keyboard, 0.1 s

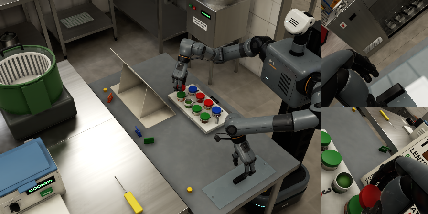R 77 1227 1469, 0 100 0, -47 0 -88, 44, tips 16 15 124, 26 75 124, 6 75 125, -14 43 56. L 319 1264 939, -1 100 0, -55 0 83, 50, tips 16 -13 123, 27 -80 125, 6 -80 125, -13 -40 66. Base. Camera 1349, -2 68 73, 100 3 0

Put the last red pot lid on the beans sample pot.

R> d10 f2 s14 q3 x15
